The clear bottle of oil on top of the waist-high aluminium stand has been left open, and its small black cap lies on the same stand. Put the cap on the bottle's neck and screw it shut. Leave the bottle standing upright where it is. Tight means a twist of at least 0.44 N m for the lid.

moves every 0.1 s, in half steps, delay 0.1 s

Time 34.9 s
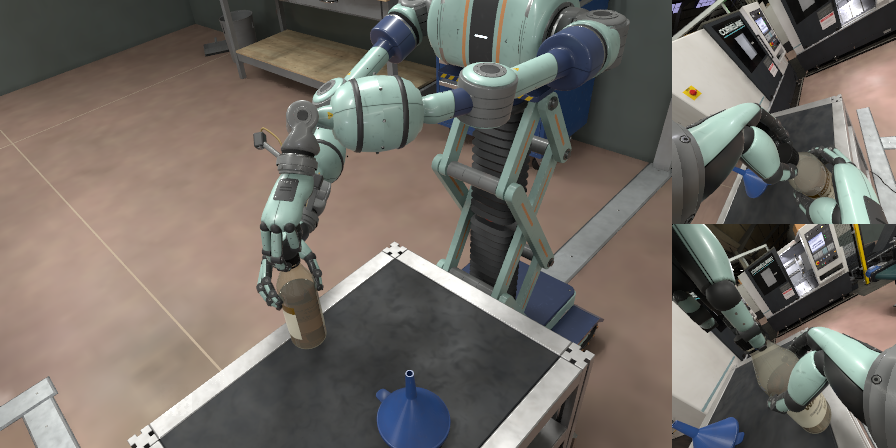C538 R460665412536543417408500461059t515511624i521585625m504585625r487585621e482640545 L459645411498599490529511595027t515478624i525438626m506435625r490457556e551606463

L510498508499536502500
L511498504500546500500
L509498505502554501500e519512481
L506496506501560503500e517514482
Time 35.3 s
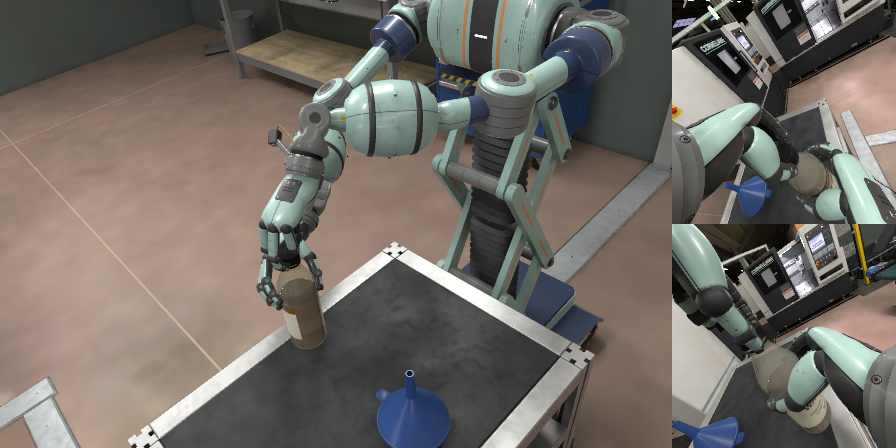C538 R460665412536543417408500461059t515511624i521584625m504585625r487585621e482640545 L459645411495599491555511583027t516478624i523437626m505435625r490457556e560608453

L506496506499564502500e510520491
L506496506500562500500e496516505
L509496505500556500500
L508496507499544502500t497468489i498519493
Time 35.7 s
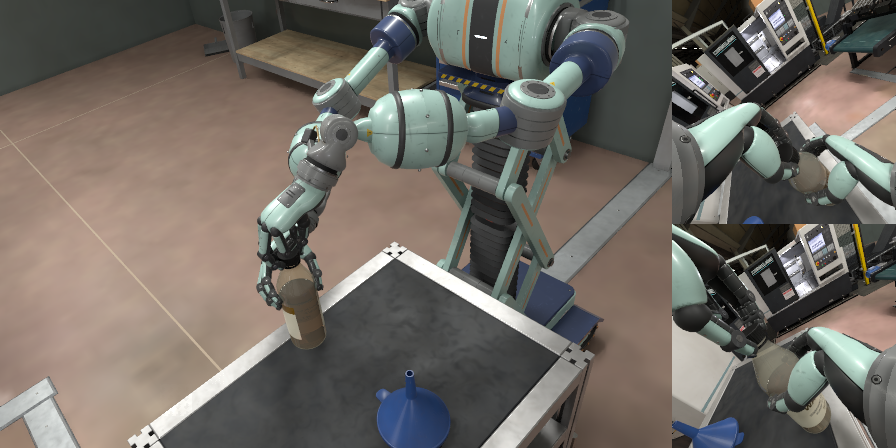C538 R460665412535543417408500461059t515511624i521584625m504585625r487585621e482641545 L458645412492599494583510554027t519478624i523437626m505436625r490457556e566610449

L508496507499524502500
Lt492469489m501512494
hold
Lt490469489
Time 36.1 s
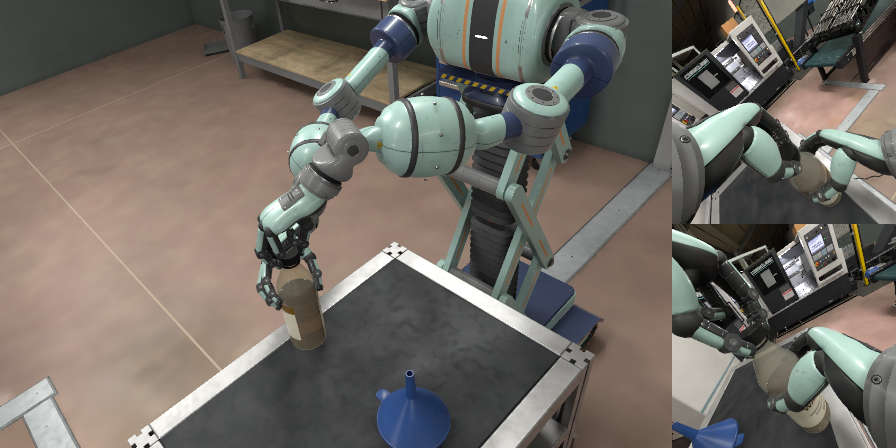C538 R459665411535543417408500461059t515511624i521584625m504585625r487585621e482641545 L458645412490599496592511537026t523478624i523437626m505437625r490457556e566612448

L508496507500506500500
L510496508500520500500
L512496508500532500500t489469489m500512495
L512496508500532500500
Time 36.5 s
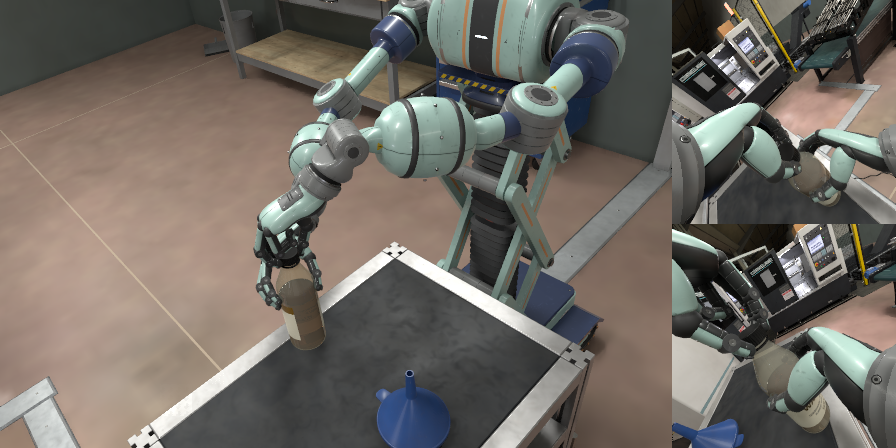C538 R459665411535543416408500462059t515510624i521584625m504585625r487585621e482641545 L458645412490599497595511531026t522478624i523437626m506437625r490457556e565612449

L514496509500528500500t487469489
L515496511500518500500
Lt485469489
hold
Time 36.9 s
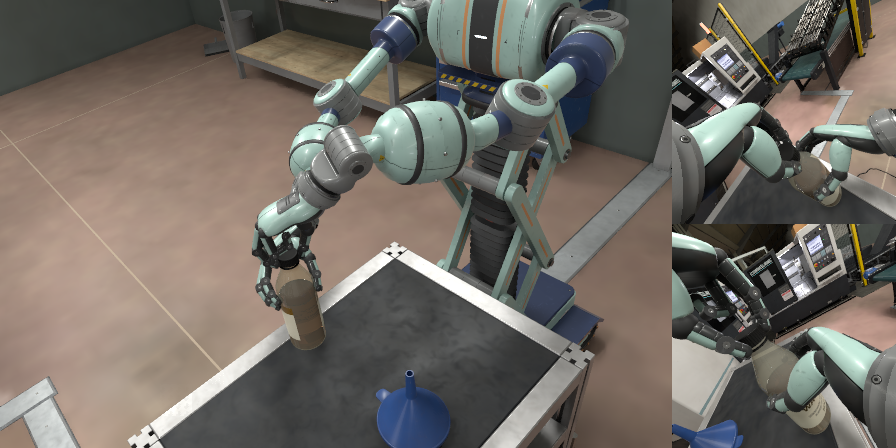C538 R459665411534543416407500462059t516510624i521584625m504585625r487584621e482641544 L458645412490599500599510513025t522477624i523437626m505437625r490457556e561611452

Lt484469489
Lt492477494i499513496m500508497
Lt496493499i500504499m500503499
L516496514497502501500t500501500i499500500m501500500
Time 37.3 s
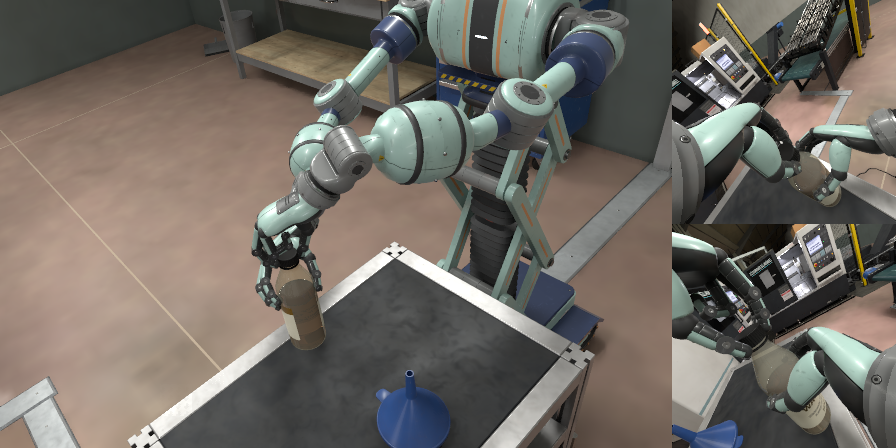C538 R459665411534543416407500462059t516510624i521584625m504585625r487584621e482641544 L458645412490599500599510513026t523477624i524437626m505437625r490457556e561611452

Li499499500m500499500
L517496512500500500500t498501500m500499500
L515496511i500499500m500499500
L513496511499496502500t497503500i500497500m500496500
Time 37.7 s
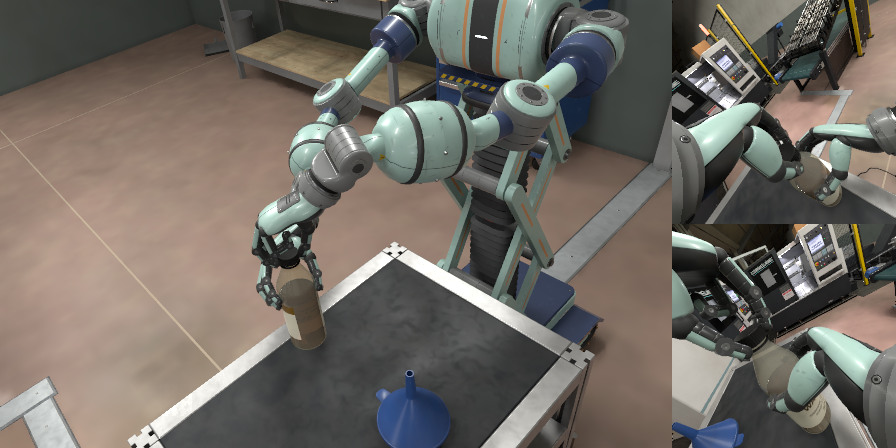C538 R460665411535543417408500461059t515510624i521584625m504585625r487585621e482641545 L458645412490599499599510513030t525480624i523434626m505436625r490457556e562611452

L513494511499482502500t494506500i500492499m500490500r500501503
L514494509499470502500t492509499i500489499m501488500r500501505
L511494510499466502500t494508500i500488499m501489500r500501506
L508496509500454500500t497504500m501493500r500501506
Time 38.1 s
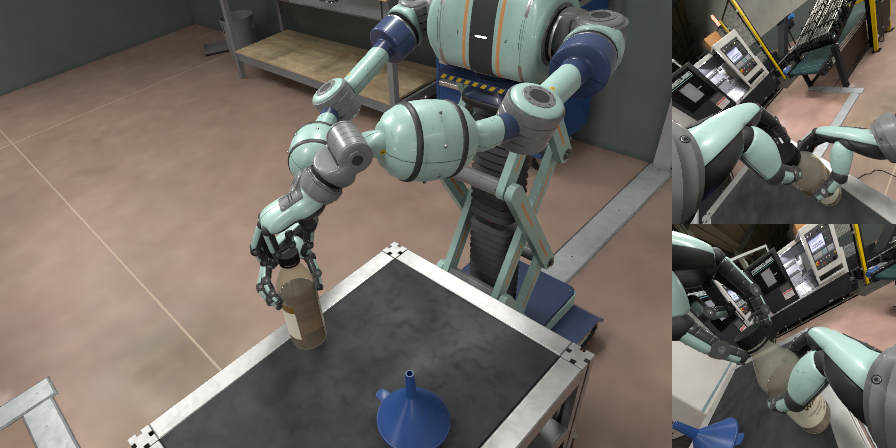C538 R460665412536543417408500461059t515511624i521584625m504585625r487585621e482640545 L459644412489599497595511529048t517487624i523425626m506425625r490458560e566612448

L506494508500442500500t499500500r500501505e466504524
L505492510500436500500t499498500
L507496511500424500500t499498500
L508496507500420500500r500500501
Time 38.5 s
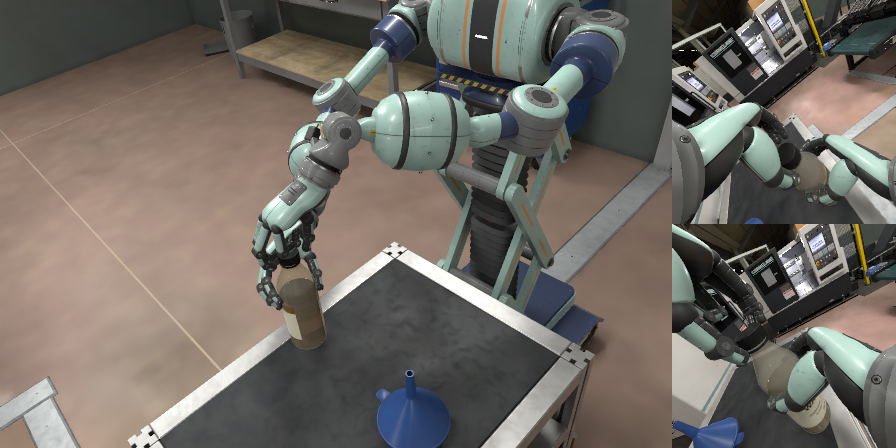C538 R460665412536543417408500461059t515511624i521584625m504585625r487585621e482640545 L459644412492599493578511562054t516489624i523419625m506420625r490460565e565612449

L506494506500448500500
L506498506500482500500
L509500505
hold
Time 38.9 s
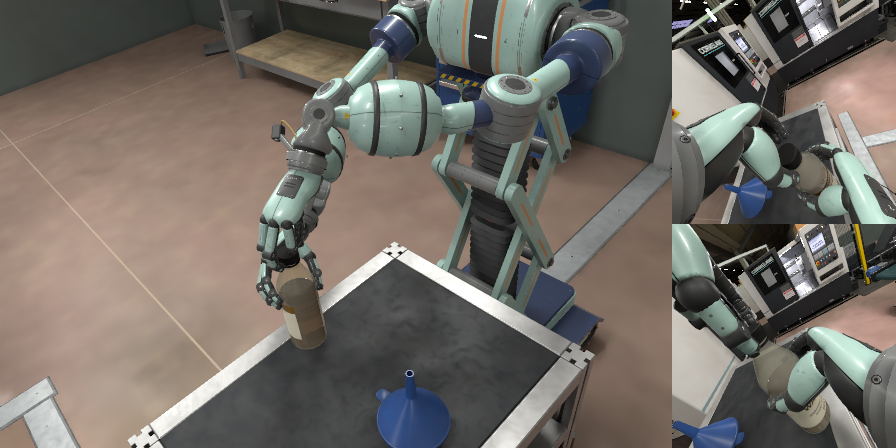C538 R459665412536542417408500461059t515511624i521584625m504585625r487585621e482640545 L459643412495599491548511587053t515488624i523419625m506419625r490460566e558610455

Rt501533493m499490499r502495500
hold
hold
L506498508
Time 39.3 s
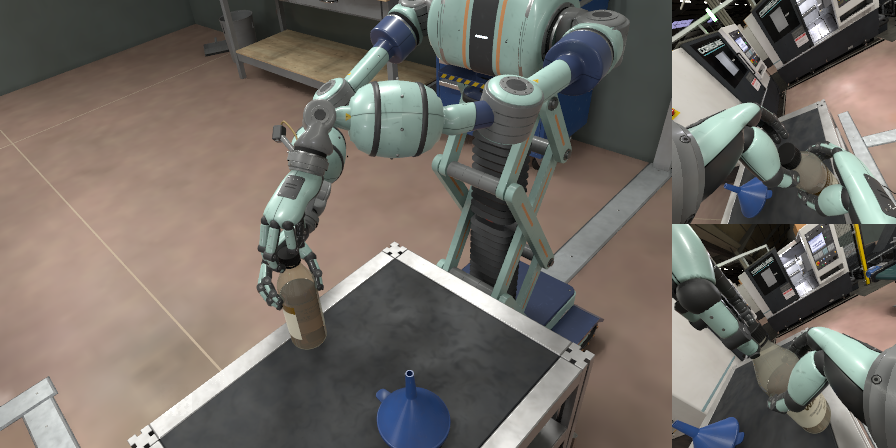C538 R460665412536543417408500461059t515511624i521584625m503585625r488585622e482640545 L460643412495599491548511587053t515488624i523419625m506419625r490460566e558610455

L506498506
hold
hold
L506498506
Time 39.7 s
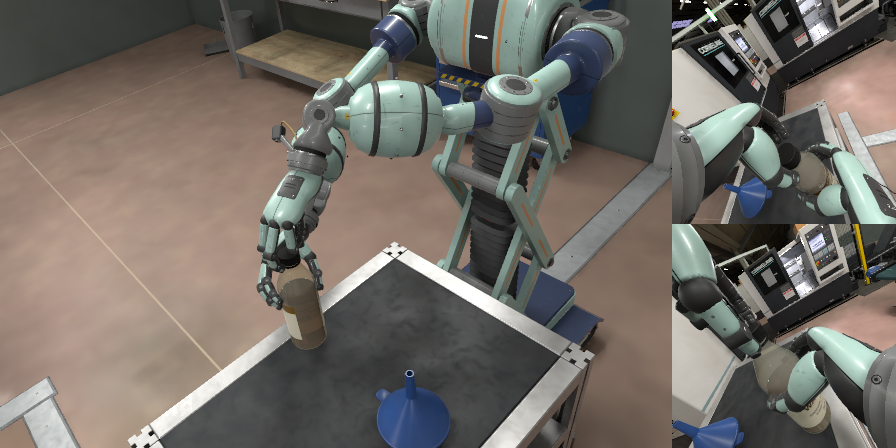C538 R460665412536543417408500461059t515511624i521584625m503585625r489585622e482640545 L459643412495599491548511587053t515488624i523419625m506419625r490460566e558610455

L506498506t500496500i500503500m500503500
L504498506i500501500m500501500
Lt501488499i500505500m500505499r500500498
Rm501490499r500496500 L506498508t500499500i500502500m500502500r500501500
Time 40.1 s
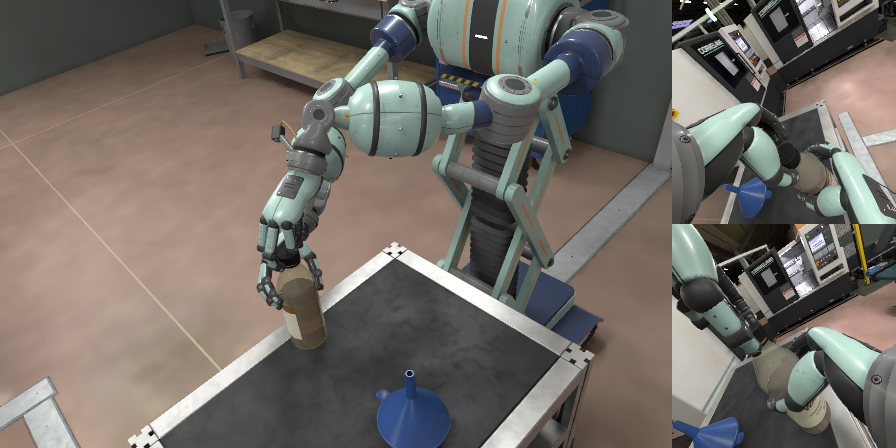C538 R460665412536543417408500461059t515511624i521584625m503585625r489585622e482640545 L459644412495599491548511587049t515485624i523421625m506421625r490460566e558610455

Lt500498500i500505500m500505500r500500501
Lt499498500i500505500r500500501
Lm500504500
L507498504t500497500i501504500m500504500
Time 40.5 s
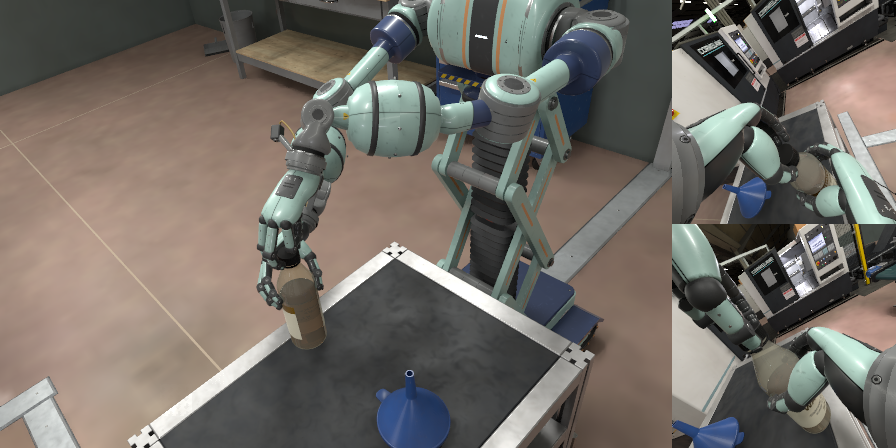C538 R460665412536543417408500461059t515511624i521584625m504585625r488585622e482640545 L459643413495599491548511587037t515479624i523427625m506427625r490460566e557610455

Lt500497500i501504500m500504500
Lt500502500i500504500m500504500
Li500505500m500504500
Li500505500m500499500
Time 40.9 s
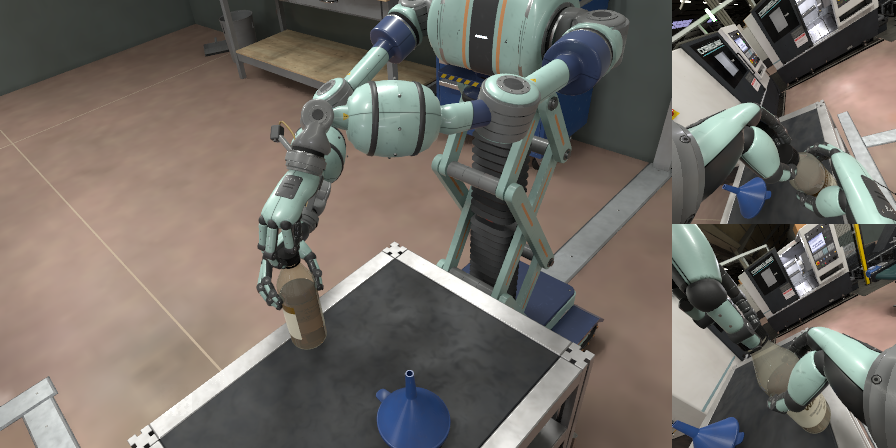C538 R460665412536543417408500461059t515511624i521584625m504585625r488585622e482640545 L459643413495599491548511587033t515479624i524432625m506431625r490460566e557610456

Li500505500
Lt500499500i500501500m500501500
Lt501490499i499504499m500506499r500500498
Lt501485498i499506498m500508498r500500497
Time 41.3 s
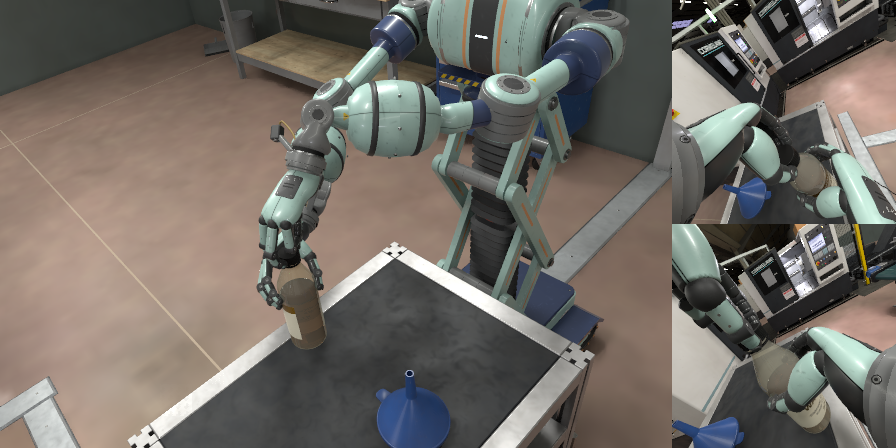C538 R460665412536543417408500461059t515511624i521584625m504585625r488585622e482640545 L459643412495599491548511587033t515480624i524435626m506430625r490460566e557610456

Lt501485497i499507498m500507498r500500497
Lt501483496i498509497m499509497r500500497
Lt502480495i498510497m499510496r500500497
Lr500500497
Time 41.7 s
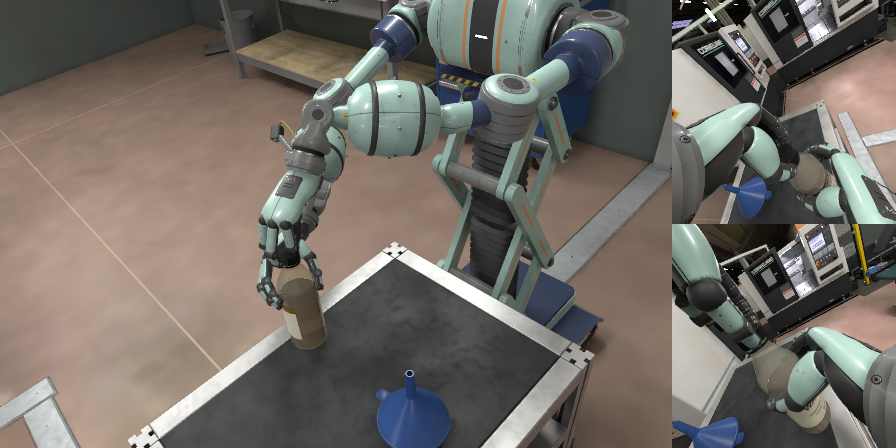C538 R460665412536543417408500461059t515511624i521584625m504585625r488585622e482640545 L459643413495599491548511587028t515477624i524435625m506432625r490460563e557610456

Lr500500497
Lr500499497
hold
hold
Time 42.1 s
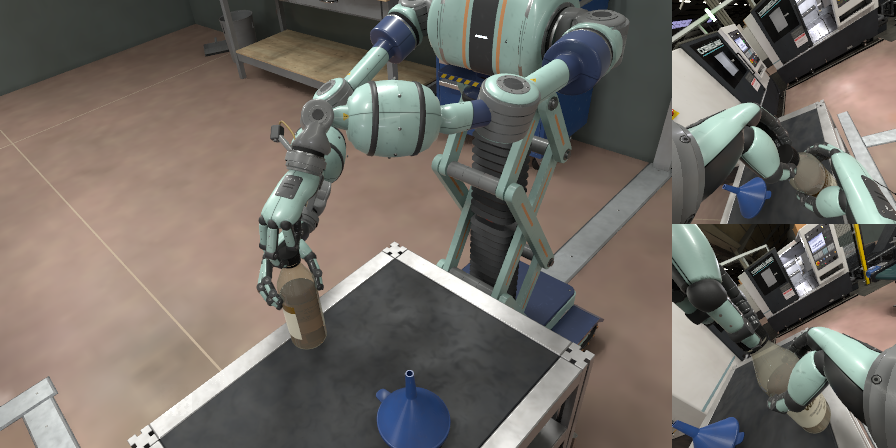C538 R460665412536543417408500461059t515511624i521584625m504585625r488585622e482640545 L459644413495599491548511587028t515477624i524435625m506433625r490459558e557610456

Lt501481495r500499498
hold
L509498505
hold
L509498503
hold
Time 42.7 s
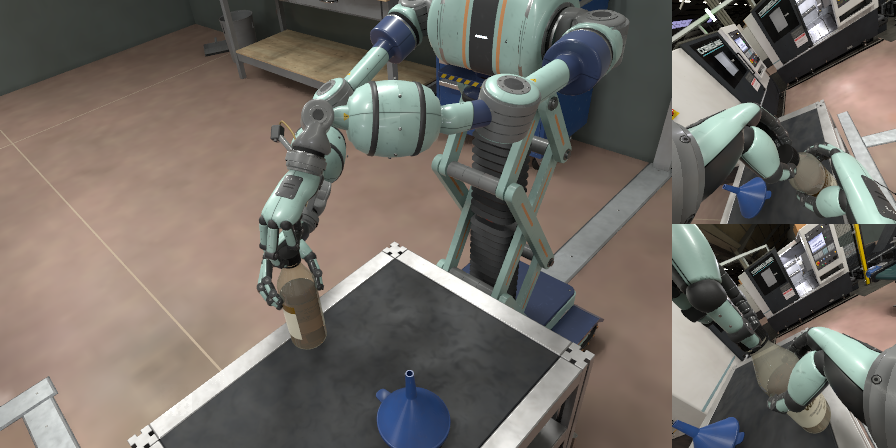C538 R460665412536543417408500461059t515510624i521584625m504585625r488585622e482640545 L459644412495599491548511587028t515477624i524435625m506432625r490458556e557610455

hold
L508496507500520500500
L508496507500542500500
Rt502533493r499496500 L508498503499550502500t500479494i499511496m500510496r500499500
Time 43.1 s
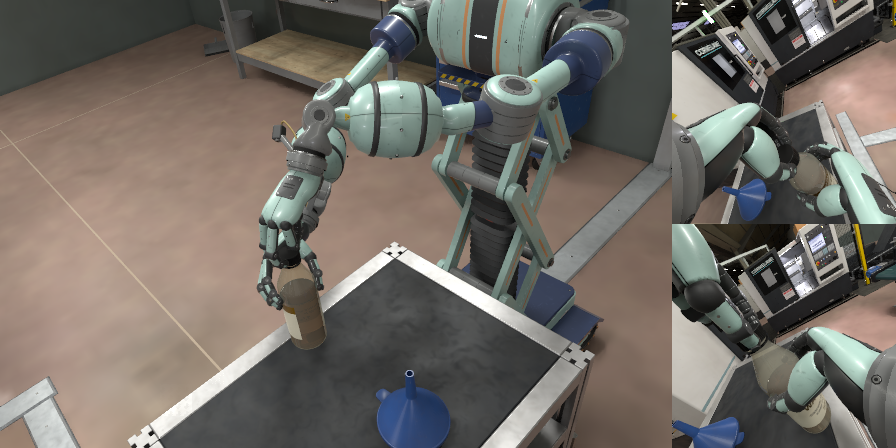C538 R460665412536543417408500461059t515510624i521584625m504585625r488585622e482640545 L459643412495599491553510584028t516477624i524435625m506433625r490458556e559610454

L508498503499550502500t498476493i498514496m500511496
L507496504500546500500t496474492i498515495m500511496
L506496506500538500500t494473491i498516495m500512496
L506496508499522502500t491474491i498517494e483498513
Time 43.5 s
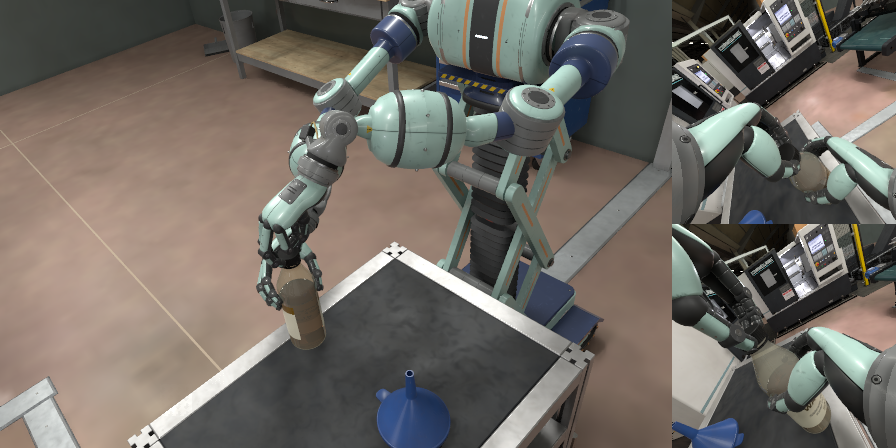C538 R459665411535543417408500461059t515510624i521584625m504585625r487585622e482641545 L459644412492599494579510560026t522475624i523434625m505434624r490457556e565613449

L506496506499510502500t489474491
hold
Lt487474490m501511495
hold
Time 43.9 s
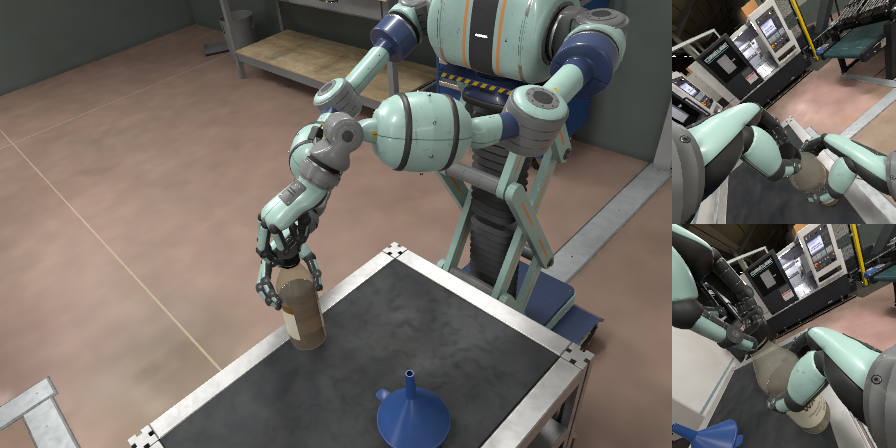C538 R459665411534543416408500462059t516510624i521584625m504585625r487585622e482641544 L459644412491599495585511552025t523474624i523434625m505435625r490457556e566613448

L508496507500512500500t485474490
L508496507500522500500
Lt483474490
L508496507497508501500
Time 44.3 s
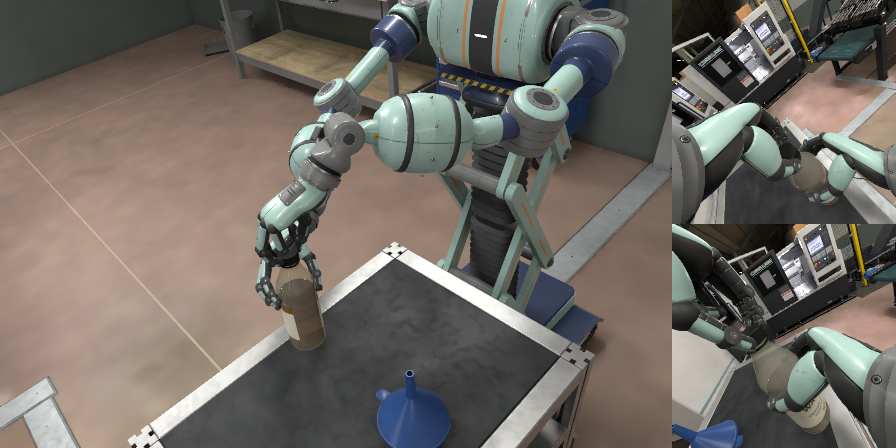C538 R459665411534542416407500462059t516510624i521583625m504585625r487585622e482641544 L459644412490599496588510546025t523474624i523434625m505435624r490457556e566613448

hold
hold
Rt500526495i500488499m501493499 L509496505500504500500t491480494i499513496m501508497
Rt500509499i500496500m500498500r500499500 Lt495493499i500504499m501503499
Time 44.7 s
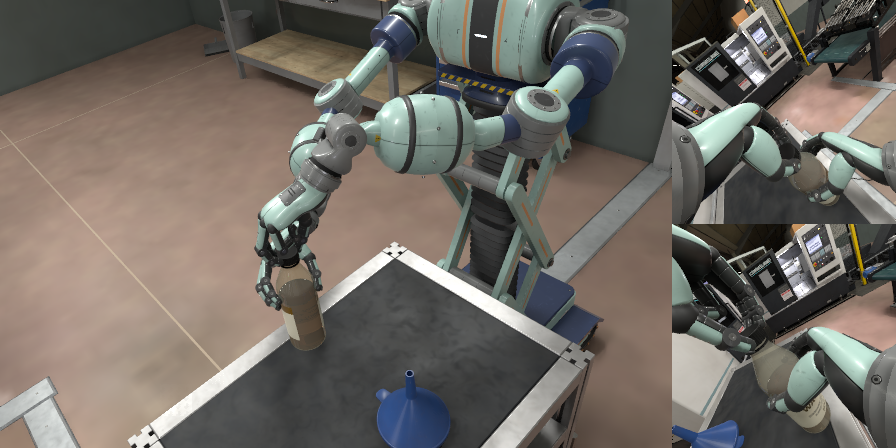C538 R459665411534542416407501462059t516510625i521583625m504585625r487585622e483641544 L459644412490599495589511545025t523474624i523434625m505435624r490457556e566613448

Rt500499500i500501500m500500501r500501500 Lt499500500i500499500m500499500
Rm500501500 L508496507t498501500
Ri500501500m500501500r500501500 Lm500499500
Rt500501500i500501500m500501500r500502500 Lt498501500i500499500m500499500
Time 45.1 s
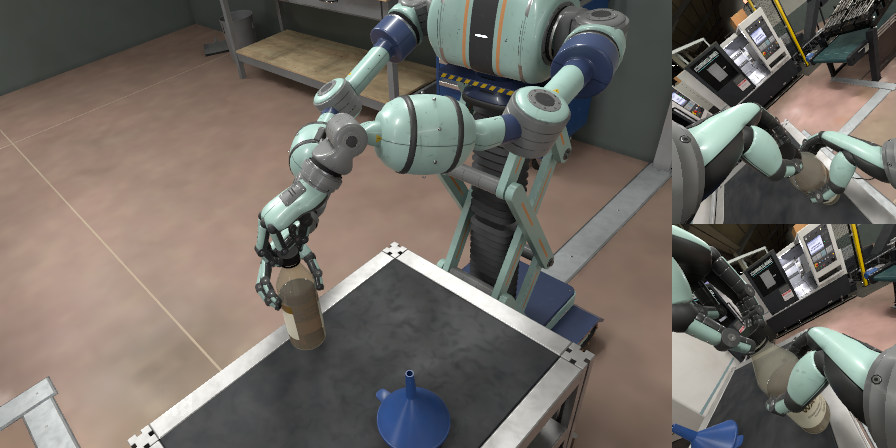C538 R459665411535542416408500461063t516507624i521585625m504586625r487585622e482640545 L459644412490599495589511544028t525476624i523432626m505433625r490457556e566613448

Rt500498500i500503500m500503500r500504500 Lt498502500i500497500m500497500
Rt500493500i500506500m500507500r500506500 Lt496507500i500492500m500492500r500501503
Rt500491500i500510500m500510500r500509500 Lt493510500i500490500m501488500r500502506
Rt499491500i500510500m500510500r500510500 Lt494511500i500489500m501488500r500503507
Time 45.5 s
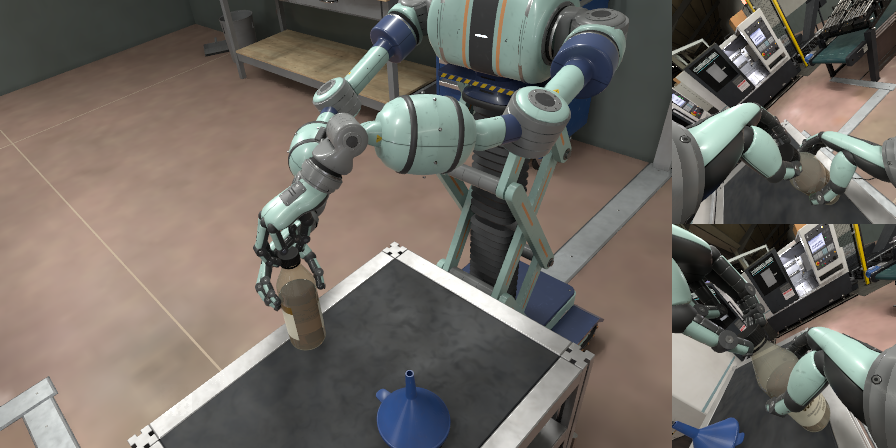C538 R460665412536542417408500461073t516503625i521590625m504592625r487591622e482640545 L459644412490599495589511543039t522481624i523427626m505427625r490458558e566613448

Rt499493500i500508500m500508500r501509500 Lt495506500m501493500r500501505
Ri500503500m500503500r501504500 Lr500500504
Rt500499500i500499500
Rm501498500r500498500
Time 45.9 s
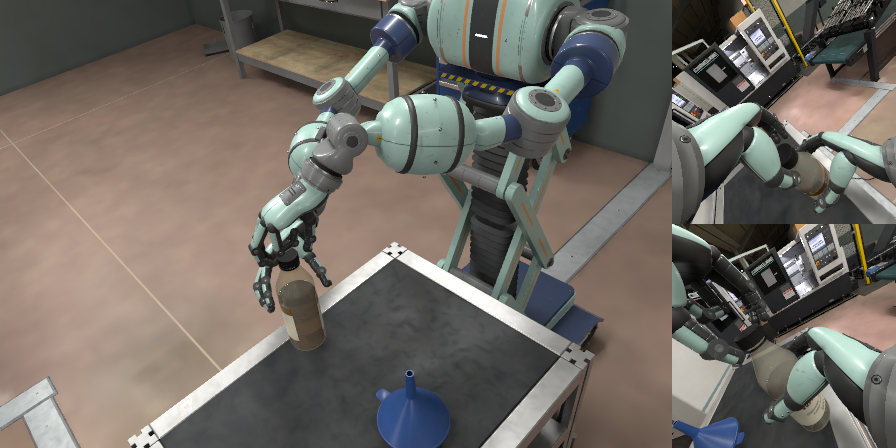C538 R460665412536542417408500461090t515495624i521599625m503601625r488601622e482640545 L459643412490599495590511543056t516489624i523418626m506418625r490460565e566613448

R510500514t500497500i500503500m501501500r500502500 L506494506t499501500i501499499m501499500
R502498530t500494499i500506500m500505500r500506500 L506478506t499504500i501495499m501495500
R493496551t500494499i500506499m500506500r500507500 L507456504t500506500i500493500m500493500
R484490571i500503499 L514436503498502506500
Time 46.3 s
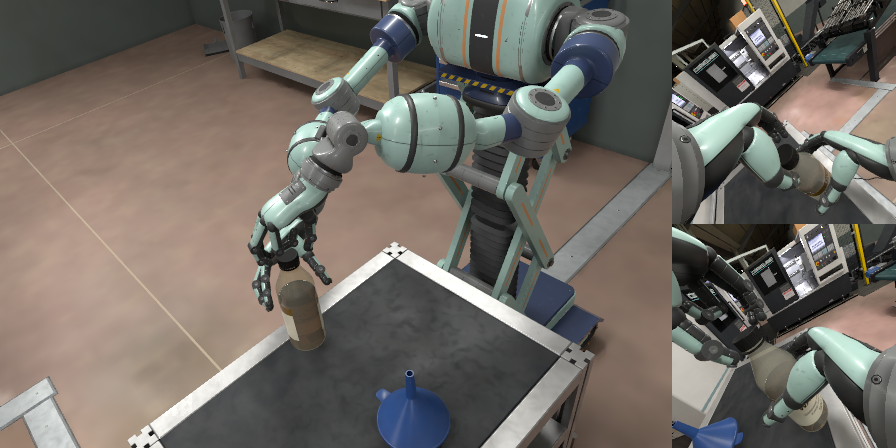C538 R459665414535543417408500461096t515492624i521603625m504602625r488603622e480641547 L459642412490599495590511543059t515490624i524416625m507416625r490459566e566612448

R476482583 L523428499494506513500
R476474585500498500500 L546438484490510522500
R477470581e457480559 L568456468488514530500e574524455
R481470569500498500500e464474551 L582470458488516534500
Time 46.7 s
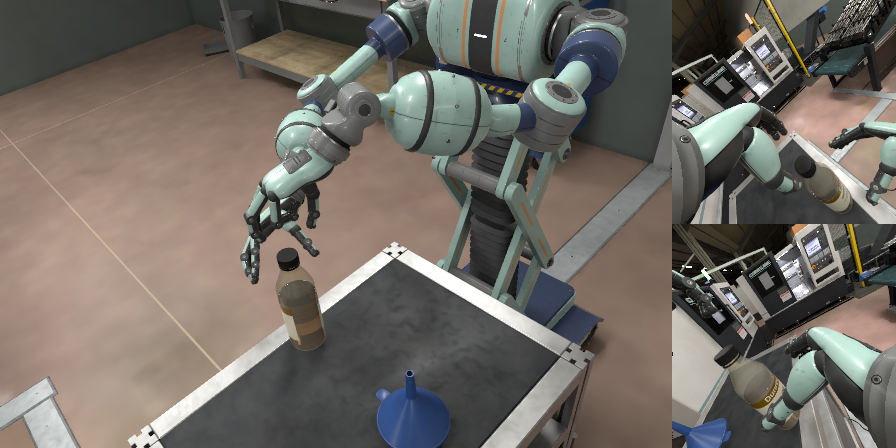C538 R451660432535542417408500461096t515488623i521604625m504606625r488607622e467643568 L465627409478597490590524537069t515495624i523411625m506411625r490459566e580611440

R483470556e475474538 L582480456488516534500
R492478535 L572486463490514528500
R499492516 L558490473494510519500
L535494484498504512500
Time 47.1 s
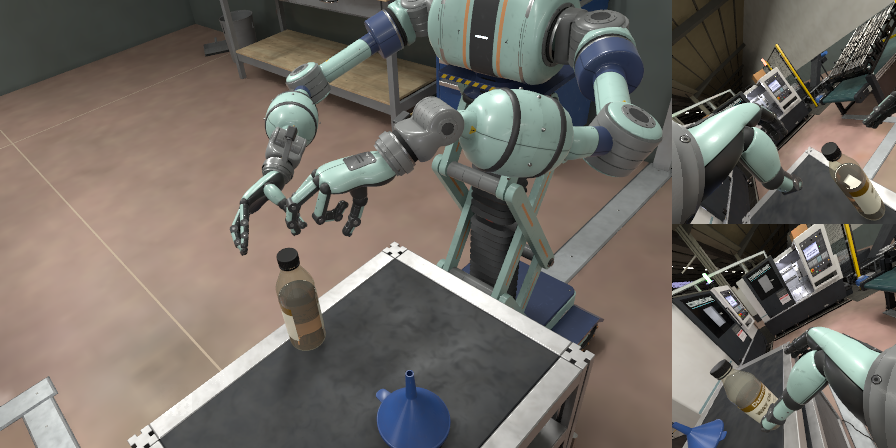C538 R447655442536542417408500461096t515488623i521604625m504606625r488607622e462640576 L480623400455588486585547524069t515495624i523411625m506411625r490459566e601619433

L515498494501502504500
hold
hold
hold
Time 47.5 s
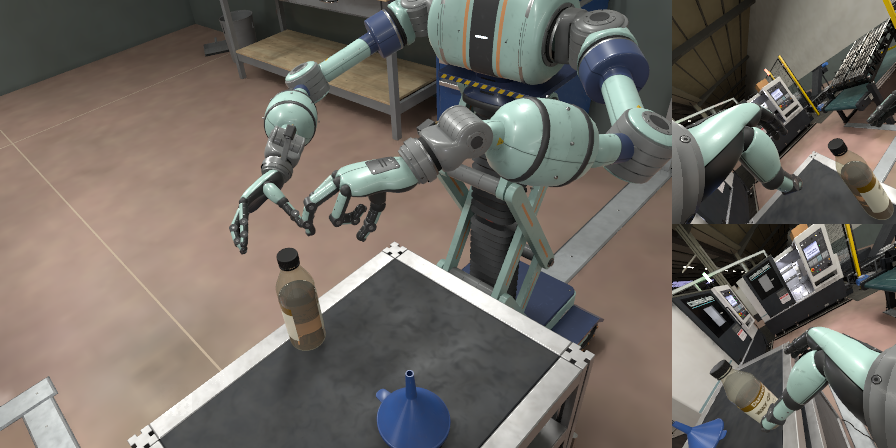C538 R447655442536542417408500460096t515488623i521604625m504606625r488607622e462640576 L482622398452587486584550523069t515495624i523411625m506411625r490459566e602620433

hold
R508498503 L504498506
R509500503
R508500503
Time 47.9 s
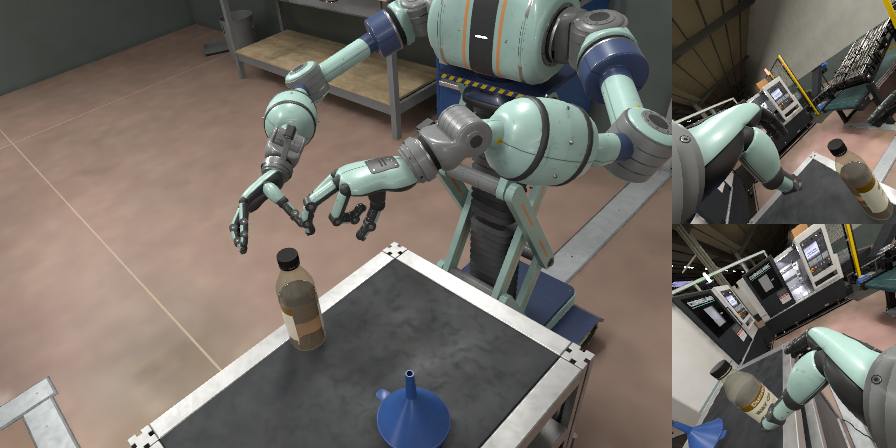C538 R447655442536542417408500460096t515488623i521604625m504606625r488607622e462640576 L482622398452587486584550523069t515495624i523411625m506411625r490459566e603620433

hold
hold
hold
hold
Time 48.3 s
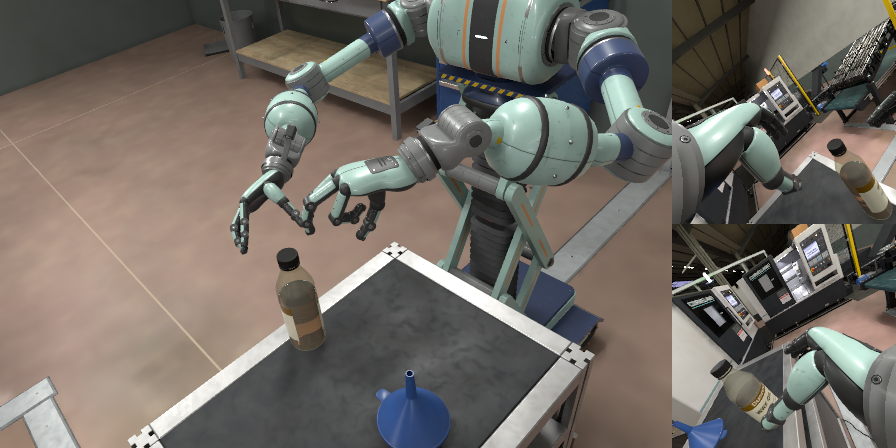C538 R447655442536542417408500460096t515488623i521604625m504606625r488607622e462640576 L482622398452587486584550523069t515495624i523411625m506411625r490459566e603620433

hold
hold
hold
hold
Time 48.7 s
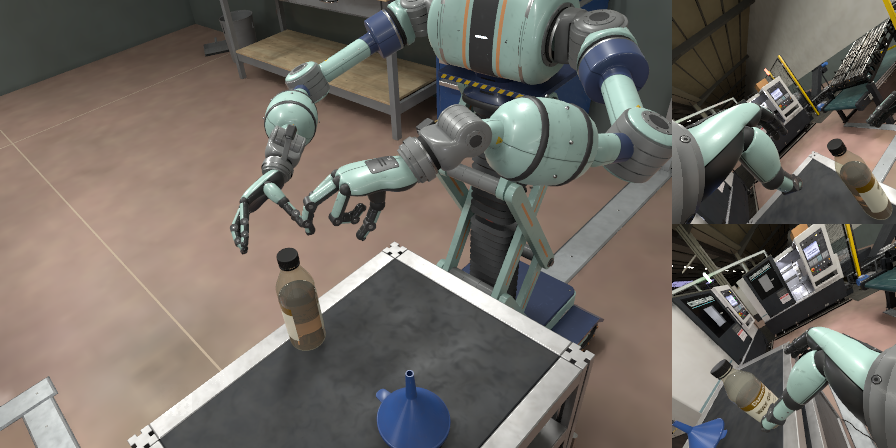C538 R447655442536542417408500460096t515488623i521604625m504606625r488607622e462640576 L482622398452587486584550523069t515495624i523411625m506411625r490459566e603620433

hold
hold
hold
hold
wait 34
done
